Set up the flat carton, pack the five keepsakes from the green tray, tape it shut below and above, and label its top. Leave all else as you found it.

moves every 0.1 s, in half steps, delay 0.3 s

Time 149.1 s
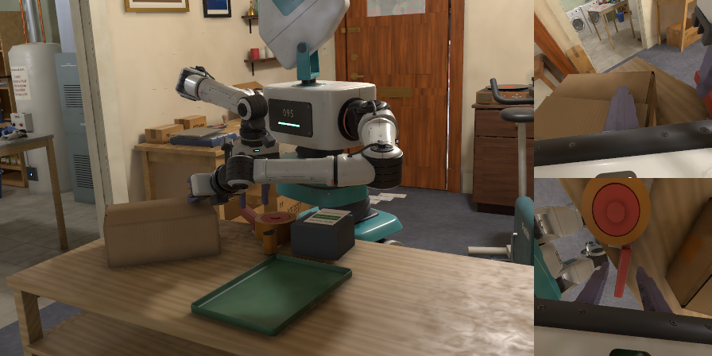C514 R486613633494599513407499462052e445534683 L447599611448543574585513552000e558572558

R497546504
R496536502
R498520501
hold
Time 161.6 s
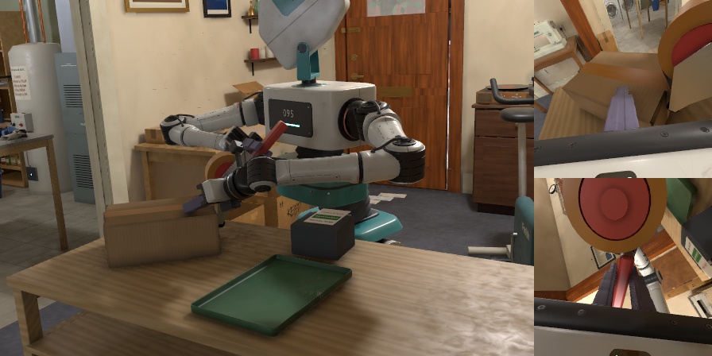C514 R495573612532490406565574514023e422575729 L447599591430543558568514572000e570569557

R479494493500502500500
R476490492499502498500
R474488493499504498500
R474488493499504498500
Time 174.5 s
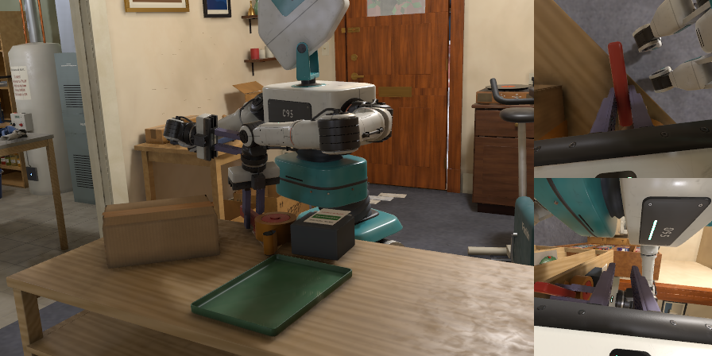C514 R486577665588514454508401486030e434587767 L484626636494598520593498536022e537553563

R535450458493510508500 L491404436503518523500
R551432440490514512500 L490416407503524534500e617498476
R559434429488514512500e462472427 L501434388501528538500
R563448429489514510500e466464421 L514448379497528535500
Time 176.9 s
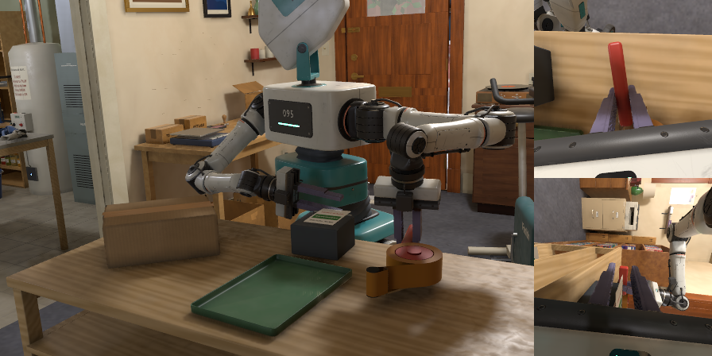C514 R542608612588513454508401487030e444608706 L571621555509597521593500463022e627559584

hold
L500500500
R497500499
R489500487
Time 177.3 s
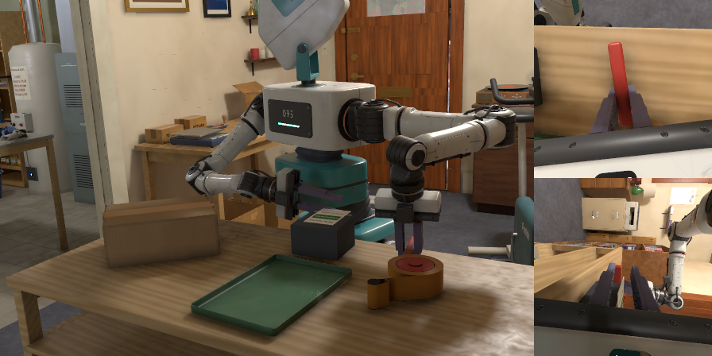C514 R542609612588513454508401486030e443608706 L571626554509598519593498463022e627559585

R482498478
R481498474
R482500478
R489500487
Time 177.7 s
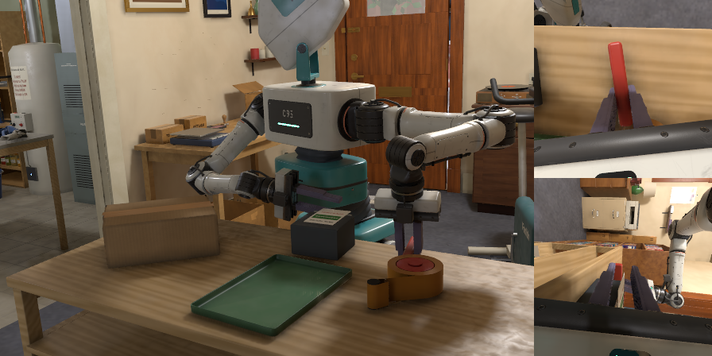C514 R540608610588513454508401486030e444608705 L572626554509598519593499463022e627559585

hold
hold
R502500499500500500470 L500502500500500500526
hold
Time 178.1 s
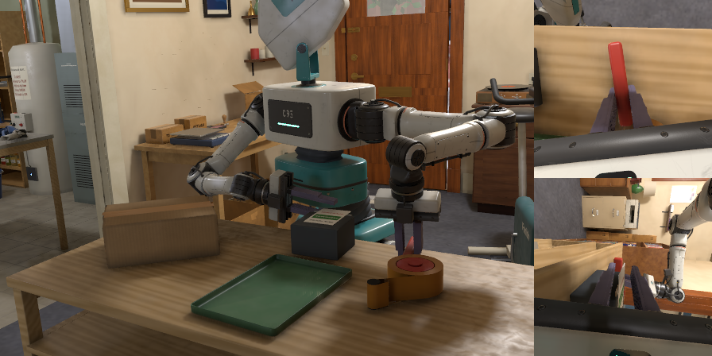C514 R538608607588513454508401486030e445608704 L572626554509598519593498463022e627559585

R500500500
hold
hold
hold
hold
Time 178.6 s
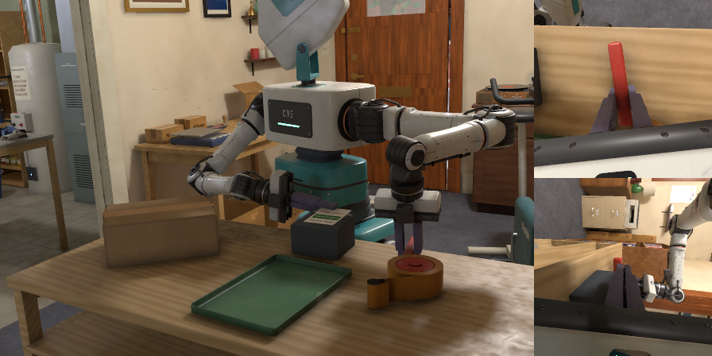C514 R538608606588513454508401487000e445608703 L571626554509598519593498463038e627559585

hold
R504502509 L497470495
R509498518 L495442489
R511484522 L494438487
R508466516 L494444487
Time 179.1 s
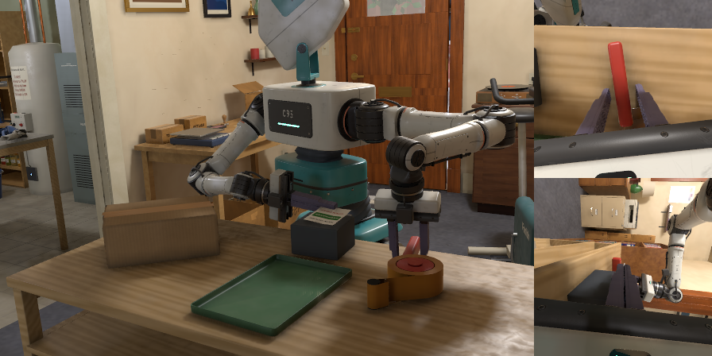C514 R538608606588512453507401487000e445609704 L572626554509598519593498463048e627559584

R503454514503502501500 L492452488500498500500
R492448515503506501500 L480458492499498503460
R465460524503514501500 L445472496495492512460
R436476529504522500500e443444561 L411484499491486518460
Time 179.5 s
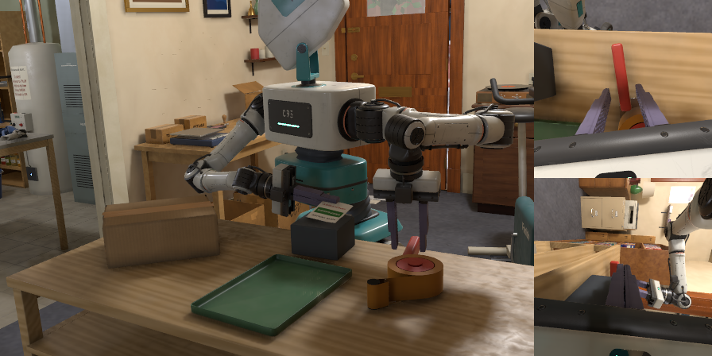C514 R540604610588513454508401486000e442606704 L570614552509598519593499463048e625559582

R424486531504526500500e445438574 L394488505490484520500
R425492528503528501500e457444575 L391490509492484520500
R430492521503524501500e469458569 L393486514495486518473
R433490513504520500500 L393480519499488516500
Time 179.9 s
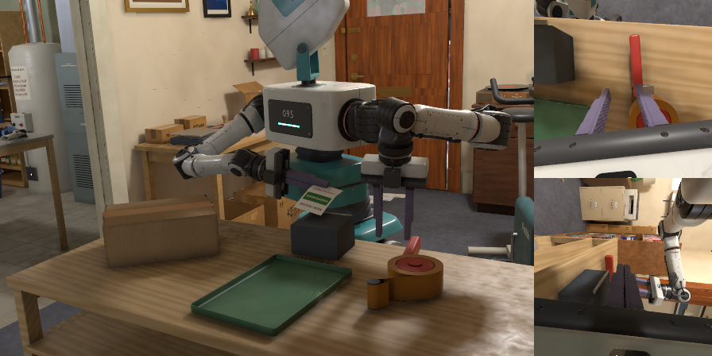C514 R530595616580516442506402482000e429591715 L556606551498599514595506470038e620559577

R433490508504520500500 L395478522502490513500
R436488507502520499500 L401478524505490511500
R438488506502518499500 L400476527507490510500
R440488505502516499500 L400476531508492507500
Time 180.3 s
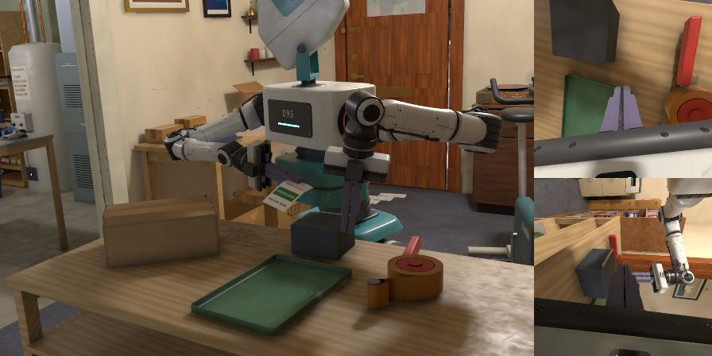C514 R516593620570518430504402479000e424584727 L535603554486598511597516479000e613559571

R442488504500514500500 L403476534510492506500
R441488502500514500500 L405474533512492505500e421486474
R442486500502514499500 L406472535513494503500
R441486498502514499500 L407470541514494502500
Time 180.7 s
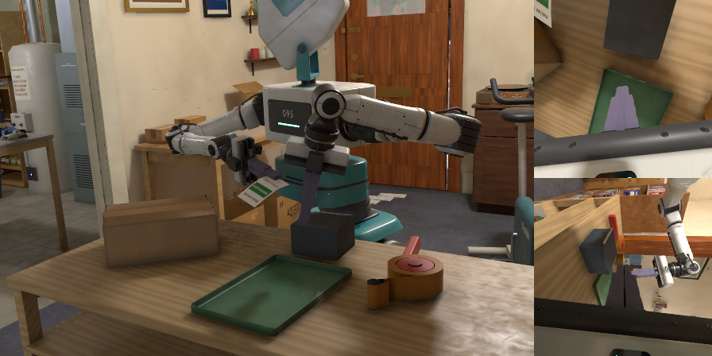C514 R500590622558519421500403477000e424581741 L509597561479597515597523488000e593557561

R441488498500514500500 L408470545514492502500
R444490499499514498500 L409470547516492501500
R445490496499514498500 L408470549518494500500
R445488496500512500500 L409472551519494497500
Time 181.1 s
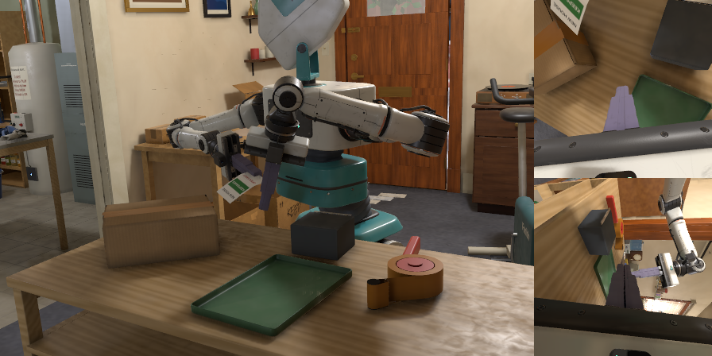C514 R487587622549519415497403477000e424578748 L488591570477594524597525496000e573554557

R445488496500512500500 L410472553521492497500
R445490496499512498500e502484517 L412472557522494496500e414484520
R447490497499512498500 L415474559524494495500
R447492497499512498500 L416476561526494494500
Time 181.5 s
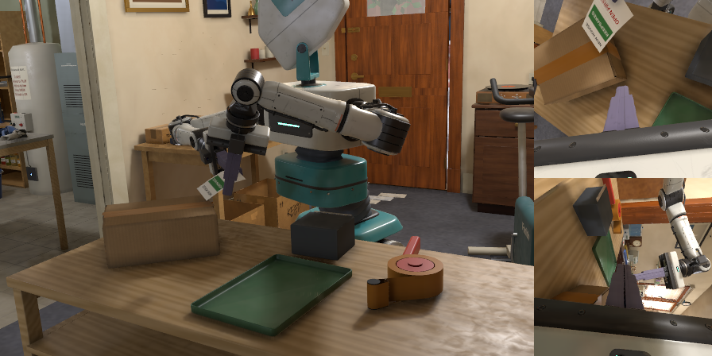C514 R475584621540519410494403477000e425576753 L468584581478591536597522504000e552552559

R447494497499510498500 L418478565528494493500
R446496500499510498500 L423478569529494490500
R446496500499512498500 L425478575530494489500
R451496500498510496500 L427480574532494489500
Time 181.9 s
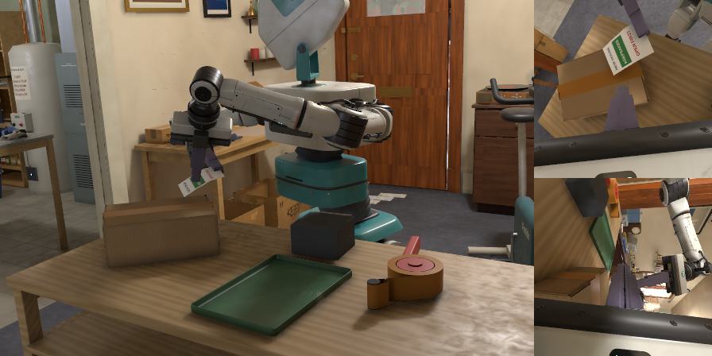C514 R465583620533518407491403478000e425574755 L451579593480584550598516512000e537550564

R459498498499508498500 L441484560527496491500
R469500500499506498500 L455486544520496495500
R485498501 L476492523510496497500
R496498500500502500500
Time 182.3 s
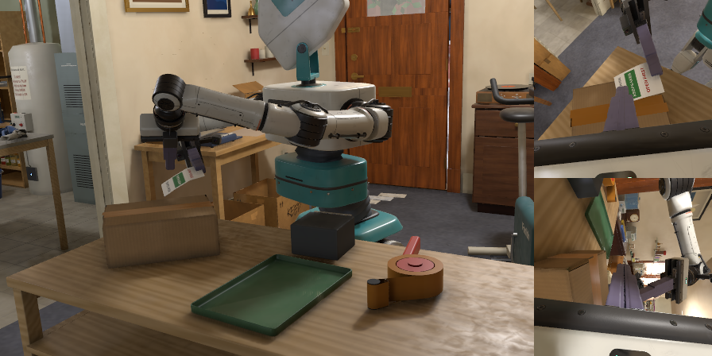C514 R452582620526516405487403480000e426574759 L433574611486570570598502518000e513550580

L499500498500500500500
hold
hold
R502522504500498500500 L500524500500498500500
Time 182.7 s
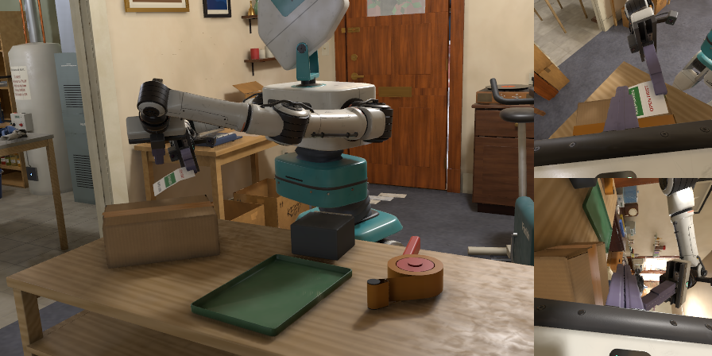C514 R449581620524516404486403481000e426574759 L428573615486565574598498520000e510550584

R503542505499496498500 L501548497500496500500
R502548504501496497500 L503560496500496500500
R504546503501498497500 L502560499
R506540504 L502564499500498500500
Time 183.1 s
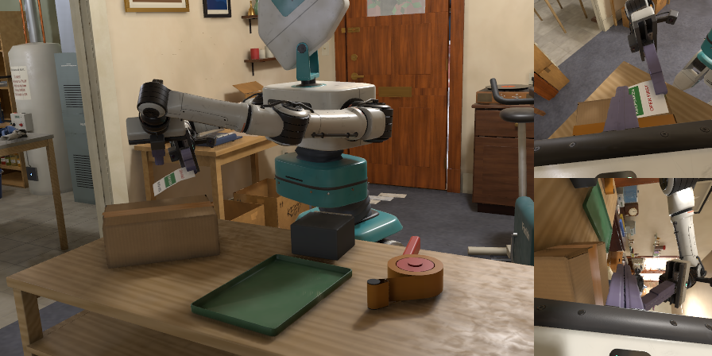C514 R449585621525516404486403480000e428578760 L428577615486566574598498520000e511553581

R506532504 L500564500
R505518502 L500556500
R503508501 L500546500
R501504502 L499538498
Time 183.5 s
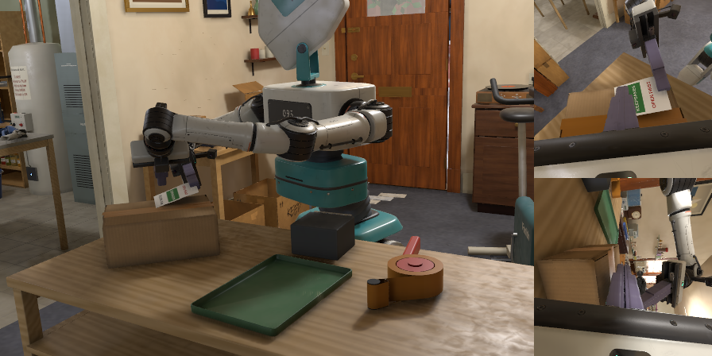C514 R450594622526516405485403480000e430585760 L429591615484566574597498522000e514561578

R500502500500498500514 L499532498
R500500500500498500512 L499526498
hold
hold
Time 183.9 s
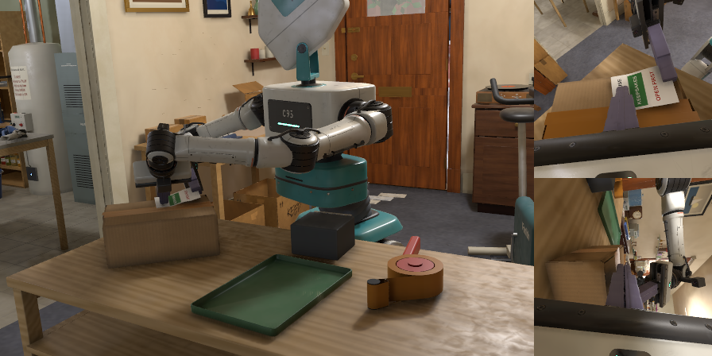C514 R451596622526516405485403480000e430585761 L429599615484565574598498522000e515565577

R504500500
R519500502
R535498507
R538496510
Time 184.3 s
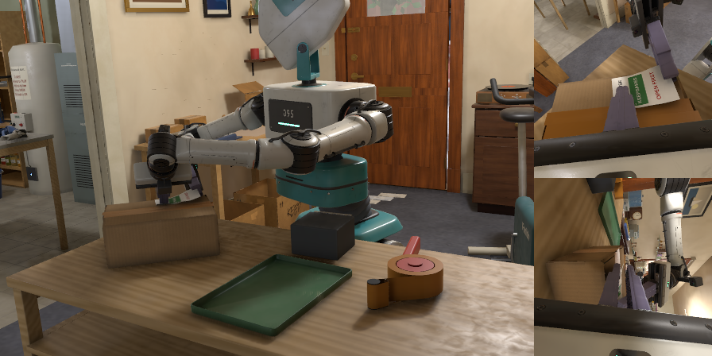C514 R451596622527516405485403480012e430586761 L428599615483564575598499522000e515566577

R536498509
R525500506
R510500502e503506501
Re500500500
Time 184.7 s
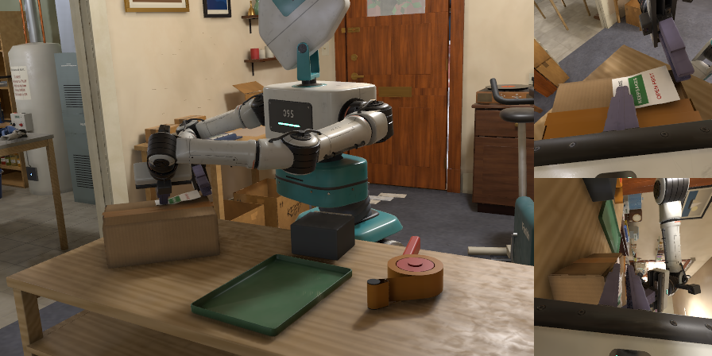C514 R458595624527515405485403480012e429580761 L428599615483564575597499522000e515566577

hold
hold
hold
hold
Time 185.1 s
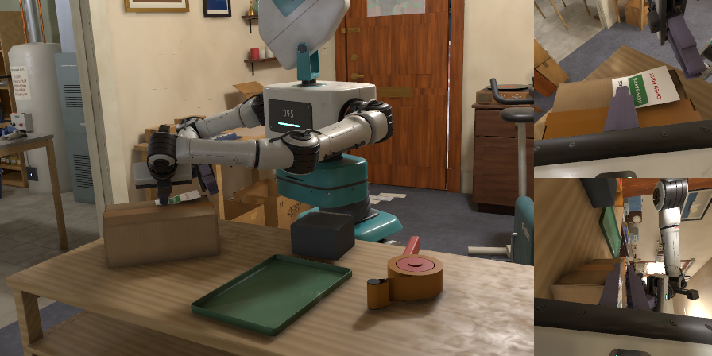C514 R461595625527515405485403480012e429579762 L428599615483564575597499522000e515566577

hold
R498502496
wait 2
R486496498510500511500
R474490497520498523500
R467484496528496531500
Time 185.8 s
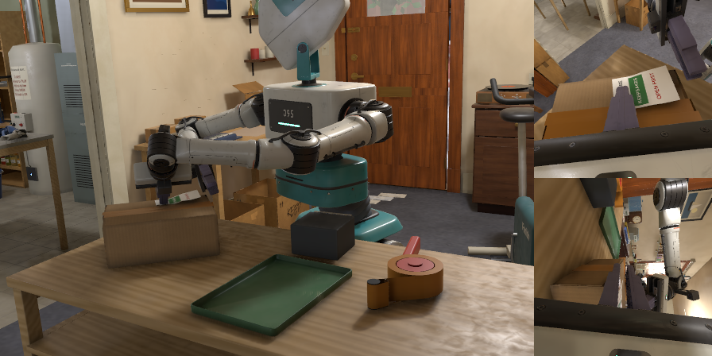C514 R461595624527516405485403480012e429580761 L428599615483564575597499522000e515566577

R460484495529496532500
R446494491520498523500
R436506487512500512500
R437514484e496496487
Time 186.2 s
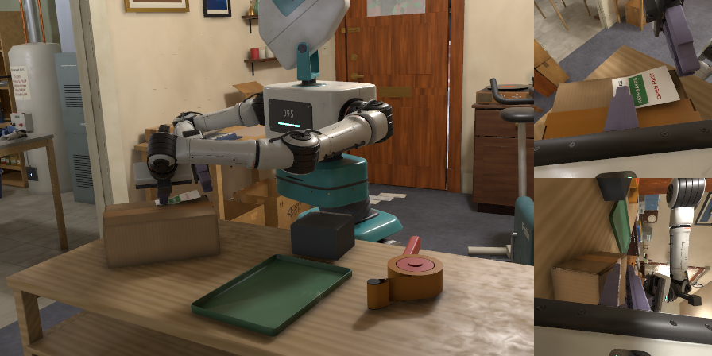C514 R456592624524535410504407464012e425571757 L428599615483564575597499522000e515566577

R443520483e497504490
R462528490
R485530496500500500500
R508520503
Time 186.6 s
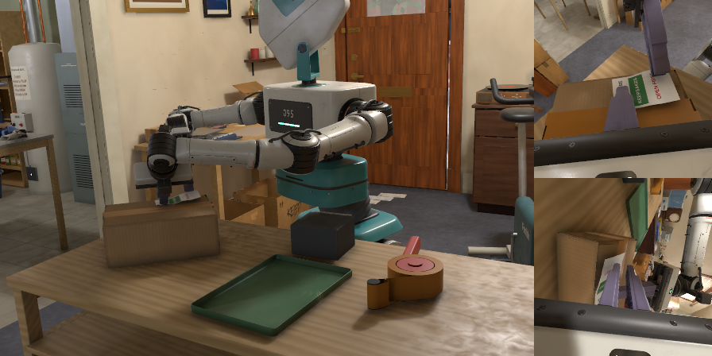C514 R443593621521545413512410457012e424570754 L428599615483564575597499522000e515566577

R525514506
R543510510
R547508510
R545502509
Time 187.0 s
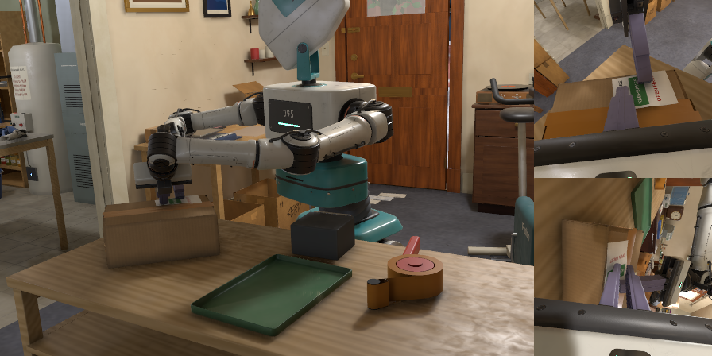C514 R440597621521544412512410458011e424571754 L428599615483564575597499522000e515566577

R540492509 L503522496
R529466508 L505508497
R515440513500500500540 L512488497496500497540
R509434531500500500540 L530456494497500499540e531472472
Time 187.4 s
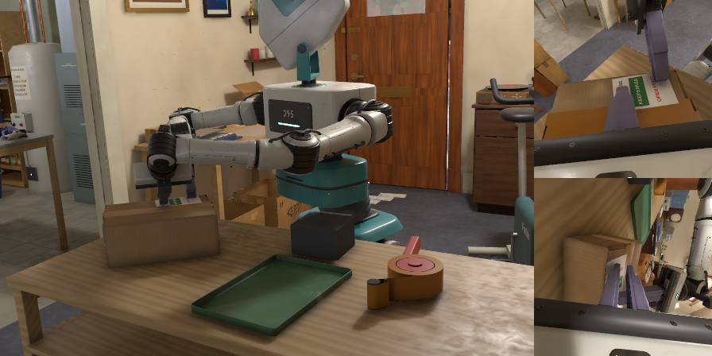C514 R450597623521545413512410457012e424570755 L428599615483564575597499522000e515566577

R504434554500500500540 L553426490498500501540e549466458
R502436577500498500540 L576426487500500500540
R502442586500498500530 L587440486502500499540
R502456572 L574456488501500497530
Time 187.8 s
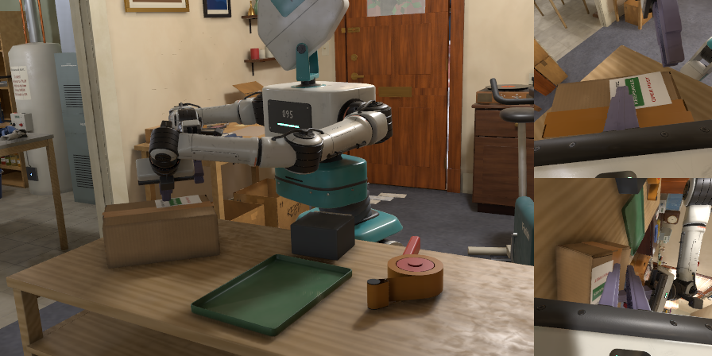C514 R453585629521545413512411457029e426564762 L433592614484565574597499523008e522561571

R502470550 L552472492
R500486527 L524486495500502500500
L508496498
hold
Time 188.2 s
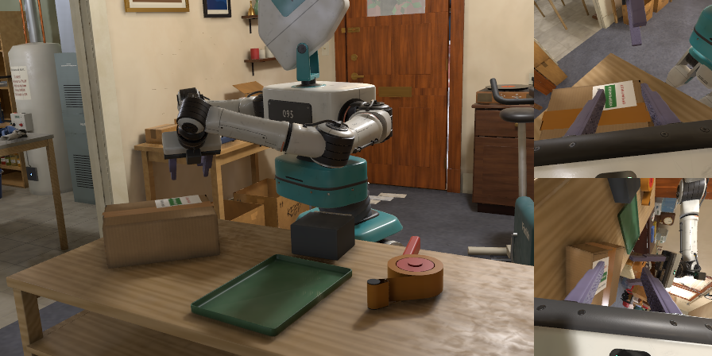C514 R453573645521545413512411457070e434561777 L450580611483566574597499523070e536559563

hold
hold
hold
hold
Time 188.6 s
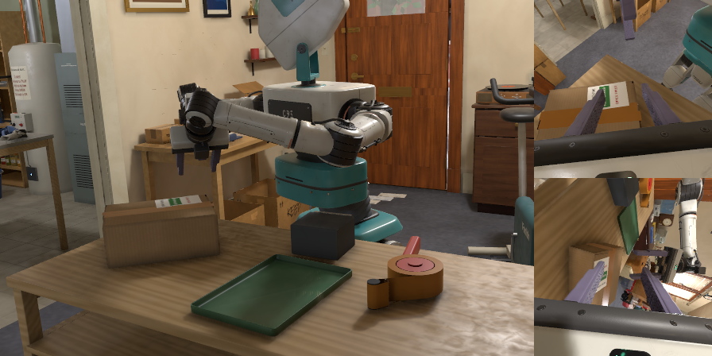C514 R453572647521545413512411457070e435560778 L452579611484566574597499523070e537559563

hold
hold
hold
hold
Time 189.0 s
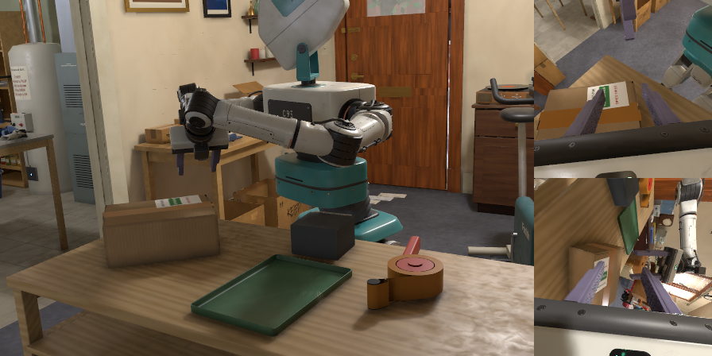C514 R453572647521545413512411457070e435561778 L452579611484565574597499523070e536559563

hold
hold
hold
hold
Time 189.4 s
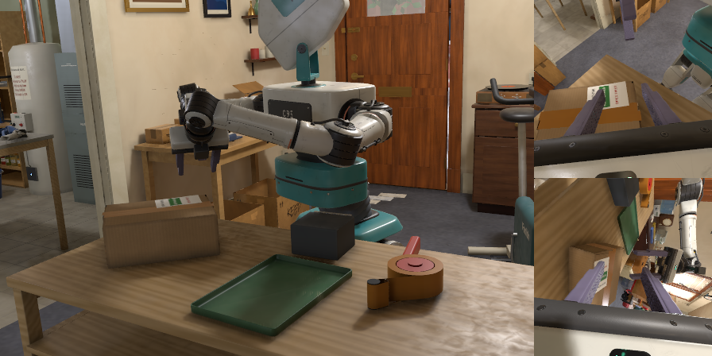C514 R453572647521545413512411457070e435561778 L452579611484565574597499523070e536559563

done
